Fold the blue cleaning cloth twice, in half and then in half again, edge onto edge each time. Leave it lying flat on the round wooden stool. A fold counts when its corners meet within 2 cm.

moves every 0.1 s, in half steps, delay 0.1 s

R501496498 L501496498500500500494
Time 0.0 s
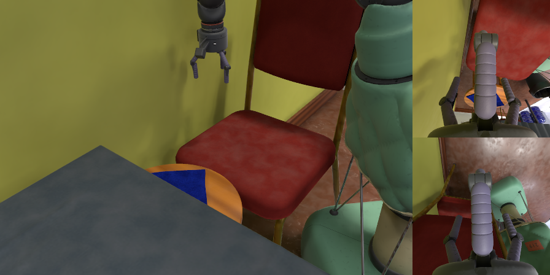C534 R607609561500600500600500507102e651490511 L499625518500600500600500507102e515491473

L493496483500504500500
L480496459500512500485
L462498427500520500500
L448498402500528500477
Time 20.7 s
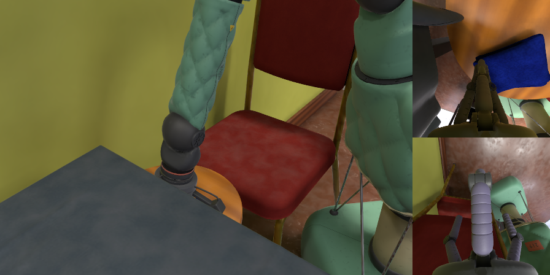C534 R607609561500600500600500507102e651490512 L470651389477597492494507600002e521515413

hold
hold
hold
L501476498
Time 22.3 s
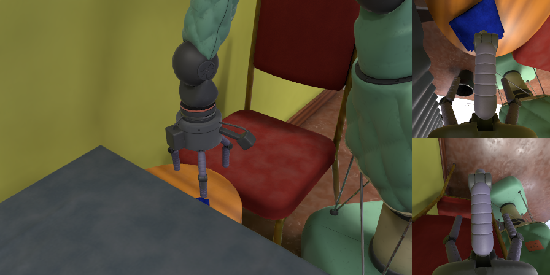C534 R607609561500600500600500507102e651490512 L490623399499600499494501600102e531487419

hold
L503498500501500498500
hold
hold
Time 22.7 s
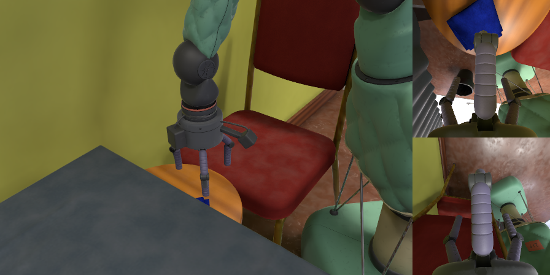C534 R607609561500600500600500507102e651490512 L491623399500600500495500600102e531487419

hold
hold
hold
hold
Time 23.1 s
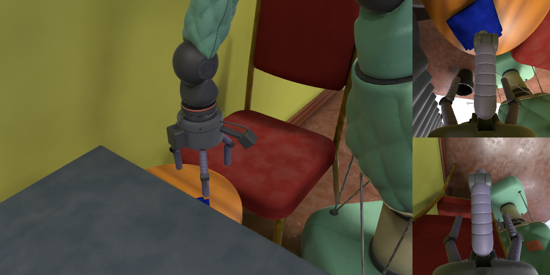C534 R607609561500600500600500507102e651490512 L491623399500600500494500600102e531487419

hold
hold
hold
hold
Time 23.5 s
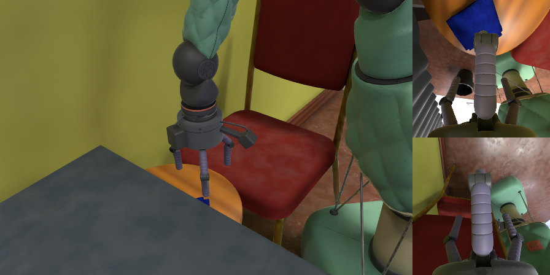C534 R607609561500600500600500507102e651490512 L491623399500600500494500600102e531487419

done
